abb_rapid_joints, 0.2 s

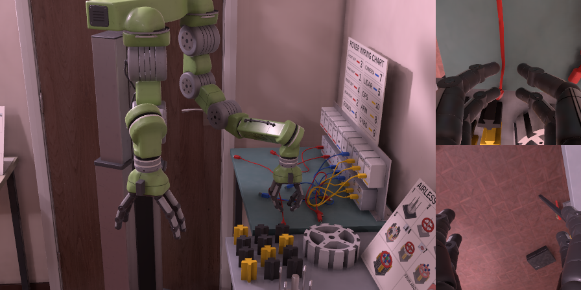R joints 63 4 83 29 110 160 43, 296 -618 265, 0 0 -100, 100 7 0, 126, tips 18 -74 147, 18 74 147, -18 74 147, -18 -74 147. L joints -27 -4 53 49 42 -122 -83, 478 -10 58, 0 0 -100, 89 46 0, 20, tips 18 18 146, 18 -18 147, -18 -18 147, -18 18 146. Torso joints 803. Base. Camera 847 -1629 918, -33 87 -37, 93 36 1
T_ROB_R: MoveAbsJ [62.8,4.5,83.3,29.2,109.5,159.9,42.7], vmax, fine, tool0;
T_ROB_R: g_MoveTo 126.1;
T_ROB_R: Set_thumb [18.4,-73.8,146.7];
T_ROB_R: Set_index [18.4,73.7,146.7];
T_ROB_R: Set_middle [-18.4,73.7,146.7];
T_ROB_R: Set_ring [-18.4,-73.7,146.7];
T_ROB_L: MoveAbsJ [-27.3,-3.8,53.5,48.8,42.2,-122.0,-83.2], vmax, fine, tool0;
T_ROB_L: g_MoveTo 20.3;
T_ROB_L: Set_thumb [18.2,17.8,146.4];
T_ROB_L: Set_index [18.4,-18.5,146.8];
T_ROB_L: Set_middle [-18.4,-18.2,146.6];
T_ROB_L: Set_ring [-18.4,18.1,146.4];
Set_torso [803.3];
Set_base [0.0,0.0,0.0];

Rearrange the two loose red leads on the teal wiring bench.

T_ROB_R: MoveAbsJ [62.8,4.4,83.4,29.1,109.5,159.9,42.6], vmax, fine, tool0;
T_ROB_L: MoveAbsJ [-24.3,7.1,47.5,42.5,41.1,-120.1,-89.8], vmax, fine, tool0;
T_ROB_L: g_MoveTo 20.0;
T_ROB_L: Set_thumb [18.2,18.2,146.5];
T_ROB_L: Set_index [18.4,-18.4,146.9];
T_ROB_L: Set_middle [-18.4,-18.3,146.7];
T_ROB_L: Set_ring [-18.4,18.3,146.5];
